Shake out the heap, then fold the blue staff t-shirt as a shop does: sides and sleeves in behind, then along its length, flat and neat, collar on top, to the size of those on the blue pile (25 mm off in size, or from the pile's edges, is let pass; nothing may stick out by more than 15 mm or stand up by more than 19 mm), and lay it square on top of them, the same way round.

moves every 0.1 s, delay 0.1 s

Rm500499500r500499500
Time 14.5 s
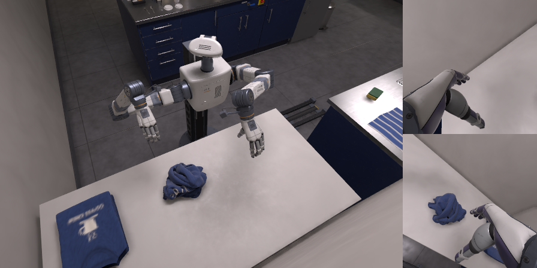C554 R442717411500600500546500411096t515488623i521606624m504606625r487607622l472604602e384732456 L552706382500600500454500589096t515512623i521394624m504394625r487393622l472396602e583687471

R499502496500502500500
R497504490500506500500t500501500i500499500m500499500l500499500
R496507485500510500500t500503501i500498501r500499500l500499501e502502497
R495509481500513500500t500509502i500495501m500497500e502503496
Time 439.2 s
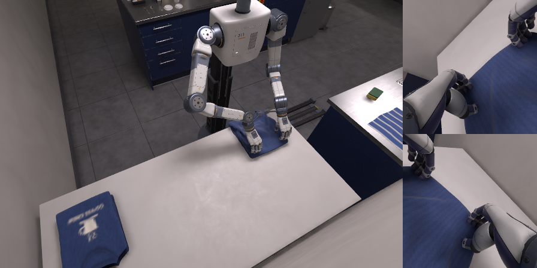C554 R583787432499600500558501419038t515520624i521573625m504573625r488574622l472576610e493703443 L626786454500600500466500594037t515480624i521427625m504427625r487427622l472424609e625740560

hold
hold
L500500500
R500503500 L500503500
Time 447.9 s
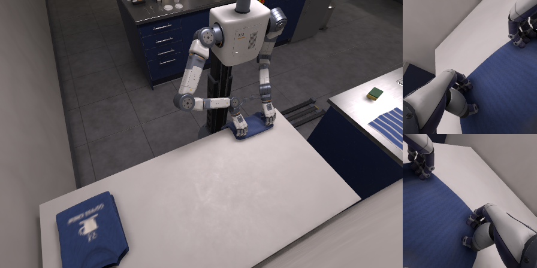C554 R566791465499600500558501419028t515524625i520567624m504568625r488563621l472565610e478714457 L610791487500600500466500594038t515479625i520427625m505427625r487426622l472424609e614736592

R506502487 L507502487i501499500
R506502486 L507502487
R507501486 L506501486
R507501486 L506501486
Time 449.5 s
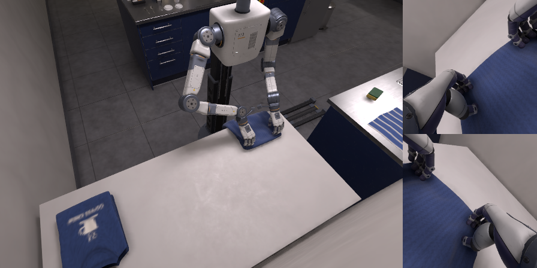C554 R576791446499600500558500419028t515524625i520567624m504568625r488563621l472565610e485712452 L619791467500600500466500594037t515479624i521427625m504427626r487426622l472424609e619740574

R505502488 L506502489t500500501i500499500
R505501489 L506502489
R505502489 L505502489t501500501m500499500
R505502490 L505502490
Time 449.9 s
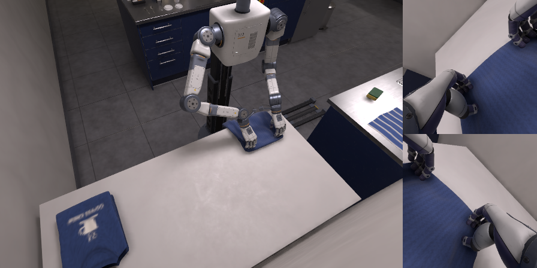C554 R578791442499600500558500419028t515524625i520567624m504568625r488563621l472565610e486712451 L621791464500600500466500594037t514480624i521427625m504427625r487426622l472424609e620740570

R504502491 L505502491
R504502491 L504502492
R504502492 L504502492m500498500
R503502492 L504502493
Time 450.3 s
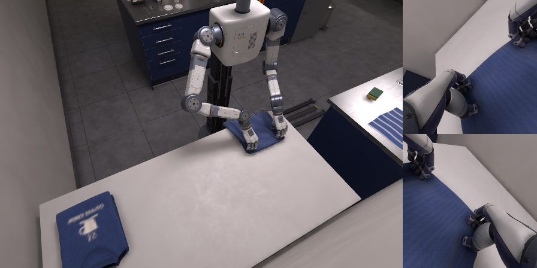C554 R579791439499600500558500419028t515524625i520567624m504568625r488563621l472565610e488711451 L623791461500600500466500594037t515480625i521427625m504427625r487426622l472424609e621740567

R503502493 L503502493
R502502494 L502502495
Lt500499499
Lm499498501
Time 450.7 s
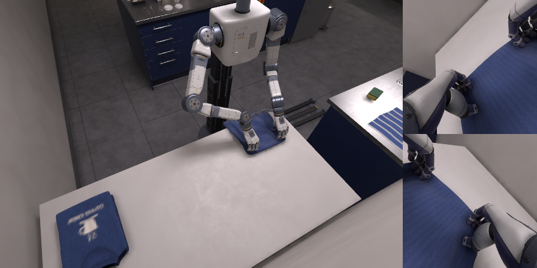C554 R580791437499600500558500419028t515524625i520567624m504568625r488563621l472565610e489711450 L624791459500600500466500594038t515480625i521427625m504427625r487426622l472424609e621740564

hold
Li499498501
Lm500499501
hold
Li500499500
Lt500500501
Li501499500
hold
R500501499i501501501 L501501499t500501500i501498500l500499500
R500493499t500500499i501502501m500501501r500502500l500502500 L500493499e508498500
R500482499t500498500i500504501m500503501r500507500l500507500 L500482499t500502500i500497500m500497500r500499500e511498499
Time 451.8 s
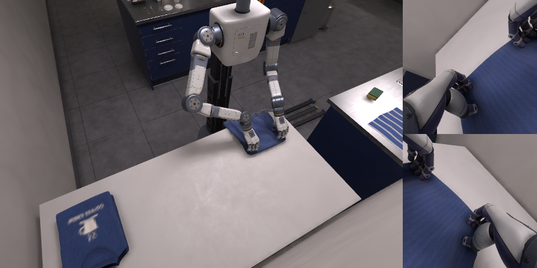C554 R580791437500600500558500419028t515524625i520567624m504568625r488563621l472565610e489711450 L624791459500600500466500594037t515479625i521427626m504427626r487426622l472424609e621740564

R500473500t500495500i500507500m500506500r500511500l501510500 L500473500t500503500
R499469503i500504500l500508500 L499468502r500498500l501498500
R498469504t500496500i500504500m500505500r500506500l500507499 L497469505500501500500m500500499
R496472506t500497500i500503500r500504500 L497472507r500498500
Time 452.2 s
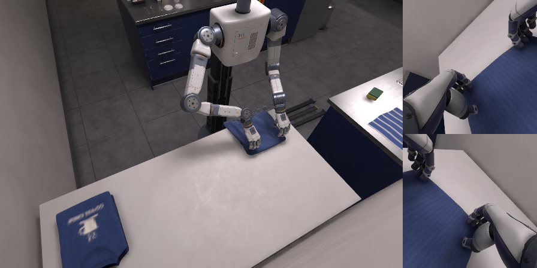C554 R580782437500600500558500419037t515521625i521573625m504573625r488573622l473574610e487708448 L624782459500600500466500594043t515482625i521424626m504424626r487425622l472423609e624740564

R494475511500499500500m500502500l500503500e491489496 L496476512500501500500
R490477516t500498500i500502500m500502500r500502500l500502500e488490497 L494477518500501500500t500501500m500499501l500499500
R486480523500499500500m500501500e485493501 L491480526
R481482529500499500500t500498500i500501500m500501500r500501500l500501500e482496504 L488482533501501500500t500502500i500499500m500499500r500499500l500499500
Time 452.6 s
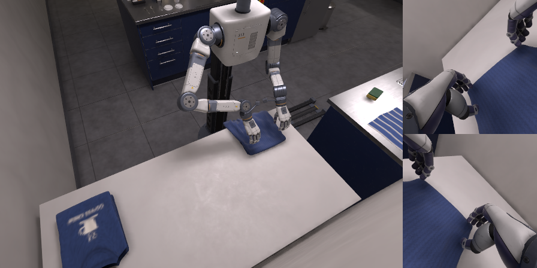C554 R578771441500600500559500419043t515518624i521576625m504576625r488577622l472579609e483704447 L622771463500600500468501595043t515482625i521424626m504424625r487423622l473421609e625739568

R479486533i500501500e482498506 L487486537501502500500
R479490533500499500500i500501500m500501500r500501500 L487490538i500499500m500499500r500499500l500499500
R481494531501499500500 L487494535
R483497528501499500500 L489497531500501500500
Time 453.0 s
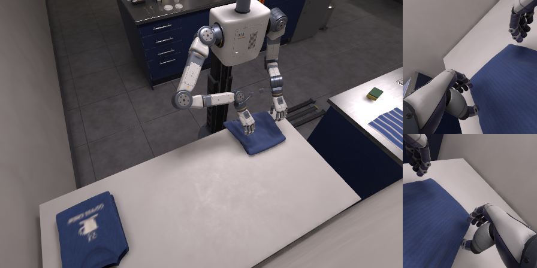C554 R569765453500600499559499420046t515516624i521577625m504577625r488578622l472580609e475703449 L616765478500600500469500595046t515484625i521423626m504423625r487422622l473421609e624738580

R488499517 L493499519
R495500507500499500500 L497500508
hold
R501500499
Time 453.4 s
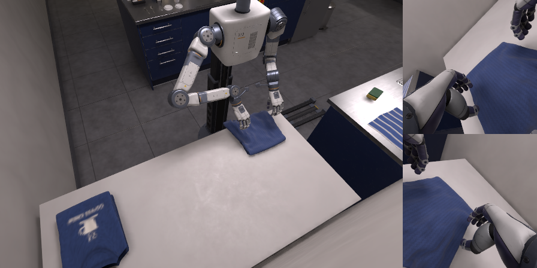C554 R564764461501600500560500420046t515516624i521577625m504578625r488578622l472580609e471704451 L613764486501600500470501595046t515484625i521423626m504422626r487422622l473420609e623736588

hold
R499500502499500499500t500499500i500501500m500501500r500501500l500501500 L500500502499500500500t500501500i500499500m500499500r500499500l500499500
R496500506497499498500 L499500507496501500500
R492501509495498496500t500498500i500502500m500502500r500502500l500502500 L498501512494502499500t500502500i500498500m500498500r500498500l500498500
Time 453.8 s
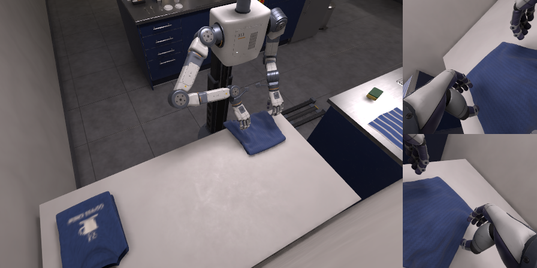C554 R564764461501600499561499421047t515516624i521578625m504578625r488578621l472580609e471704452 L613764486500600500470501595047t515484625i521423626m504422626r487422622l473420609e623736589

R490501512494498495500t500498500 L496501515492502498500
R489502514493498494500t500497500i500503500m500502500r500502500l500503500e486501510 L496501517491502498500t500503500i500497500m500498500r500497500l500497500
R489501515492497494500i500502500l500502500 L495501519490503498500l500498500
R488502516492497493500t500497500i500503500m500503500r500503500l500503500 L496502520489503497500t500503500i500497500m500497500r500497500l500497500
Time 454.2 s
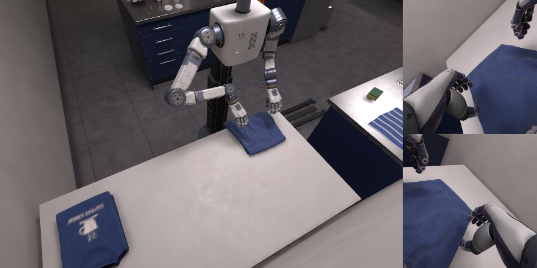C554 R561764465507599492562489423051t515514625i521580625m504580625r488580621l472583609e466704455 L612764491502599490473511596051t515486625i521420626m504420626r487420621l473417609e624731600

R487502517491497493500 L495503521488503497500
R487503518491496492500t500497500i500503500m500503500r500503500l500502500 L494503521488503498500t500503500i500497500m500497500r500497500l500498500
R486504518490496492500 L493504522488503498500
R486505518490496491500t500497500i500503500m500503500r500503500l501501500 L493504522487503497500t501503500i500497500m500497500r500497500l500498500
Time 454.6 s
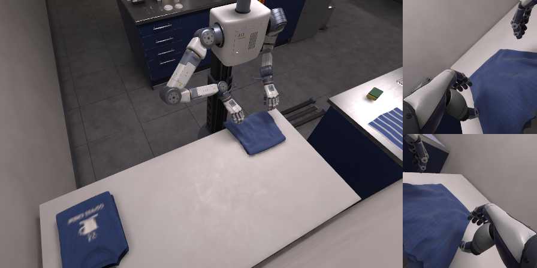C554 R556765471518596480564473428057t515511625i521583625m504583625r488583621l472586609e459705461 L610765499505596474478527594057t514489625i521417626m504417626r487417621l473414609e621721615

R486504519490497491500l501501500 L493504522487503497500l500498500
R487505519490497491500t500497500i500502500m500503500r500503500e491503513 L492505521486503497500t500503500i500497500m500497500r500497500l500497500
R488506519490497491500 L492507520486503498500t500502500
R488508517491497491500t500497500i500502500m500502500r500502500l500503500 L492509521487504498500t500502500i500498500m500498500r500498500l500498500
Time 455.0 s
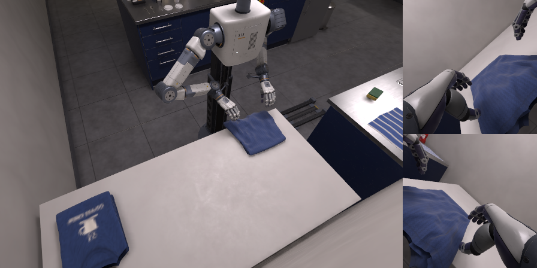C554 R551766478531590469563456436063t515508625i521586625m504586625r487587621l473587609e453706468 L607766507508590456483545588063t515492625i521414626m504414626r487413622l472411609e606710628

R488510518491497491500t500498500 L492510521488504499500
R489511517491497491500t500498500i500503500m500502500r500502500l500503499 L491511520489503499500t500502500i500498500m500498500r500498500l500499500
R490511516492497491500i500502500 L492511518488502499500e460493486
R491511515493498492500t500498500i500502500m500502500r500502500l500502499 L494511516488502499500t500502500i500498500m501498500r500498500l500497499e480498491
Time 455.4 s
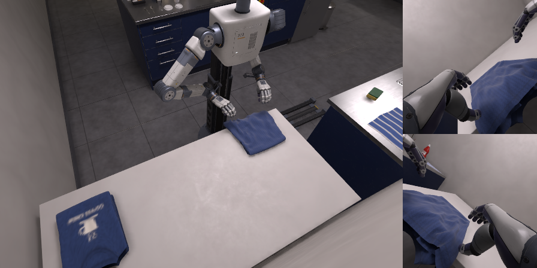C554 R547770485543580459559441445068t515505625i521588625m504588625r487589622l473590609e452709473 L604770515507581442488559580067t515494625i521412626m503412626r487411622l473410609e576702626

R493511514493498493500l500501500 L496510514489502499500t500502500e496503496
R494510513494498494500t500498500i500501500m500502500 L496509512491502499500t500502500m500498500e502504499
R494509510494498494500m500501500r500501500l499500500 L495508511492502499500m500499500e504505499
R495507508496499496500 L496507508495502499500e504504499
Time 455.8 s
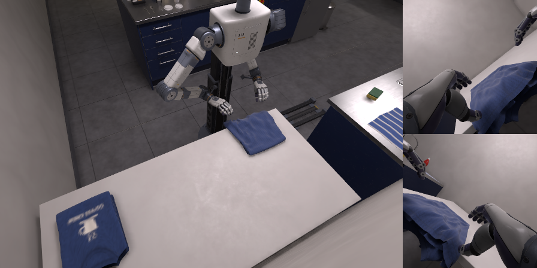C554 R544774490553571454553430453072t515504625i521590625m504590625r487590622l473592608e453713477 L601774520507571430492571570071t515496625i521410626m504410626r487409622l472407608e571702624

R497504504498499498500l500501500 L498504504e503502500
L500501501499500500500e502501500
hold
hold
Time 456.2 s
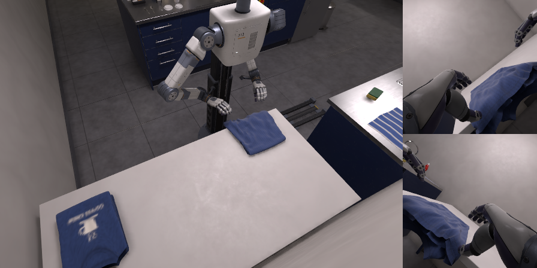C554 R542775492557567452551426457073t515503625i521590625m504591625r487591622l473592608e454714478 L600775522507567426493574567072t515497625i521410626m504409626r487409622l472407608e572703624

R497507498t500498500i500503500m500502500r500502500l500502499 L504508501t500503500i500497500m500498500r500497500l500498499e508506500
R494515496t500496500i500505500m500505500r500505500l500504498 L508516503t500505500i500495500m500495500r500495500l500496498e517511500
R494519496m500504500r500504500 L511520503e522514500
R495519496499500499500t500495500i500504500m500505500r500505500l500503499 L511520502499500500500t500504500i500496500m500495500r500496500l499494498e522514499
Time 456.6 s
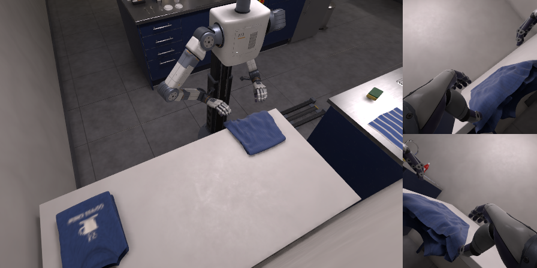C554 R541778491557567452551426457077t515501625i521593625m504593625r487593622l473594607e455715478 L602778523507567426493574566078t515500625i521407626m504407626r487407622l473407608e575705624

R495518496r500503500l500502499 L510519501e522513498
R495517496t500496500i500504500m500504500r500504500l500503499 L508518501t500504500i500496500m500496500r501496500l499495498e521512497
R496516497500501500500 L507517500l500497499e520511497
R498515498t500496500i499504500m500504500r500504500l499505498 L507516499t500504500i500496500m500496500r500496500l500497498e519511497
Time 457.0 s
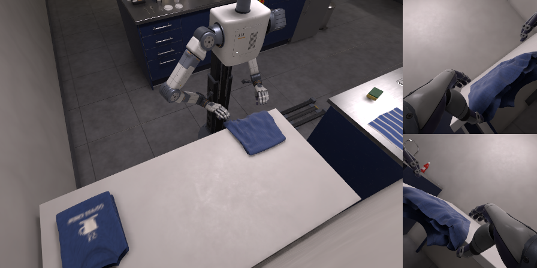C554 R539785490557566451550425457088t515495625i522598625m504598625r487598622l473597606e457717479 L606786524507566425493575566088t515504625i521402626m504402626r487402622l472402605e584711623

R498513498 L507514498499500500500r500497500e516510496
R498511497499500499500t501496499i500503499m500504500r500504500l500504498 L506513498t500503499i500497499m500496500r500496500l500496498e513510494
R499510497 L505511497r500497500e511509494
R500509498t500496499i500504499m500504500r500504500l500503498 L504510497t500504499i500496499m500496500r500496500l499495497e510508494
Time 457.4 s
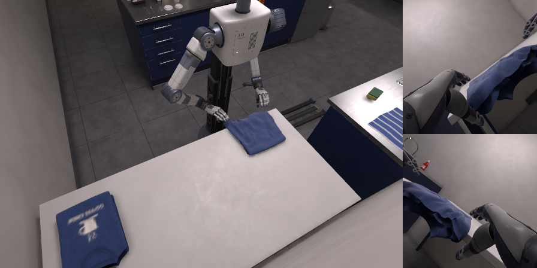C554 R538791489557565450549424457096t515491624i521602625m504602625r487603622l472602604e459720481 L609792523507565425493576565096t515508624i522398625m504398626r488397622l473401605e591715621

R500507498 L503509496499500499500e510508494
R501506498500500500500 L503508495e510508494
R503505497 L503507493498500500500e509509493
R506504495 L502506492497500500500e509509491
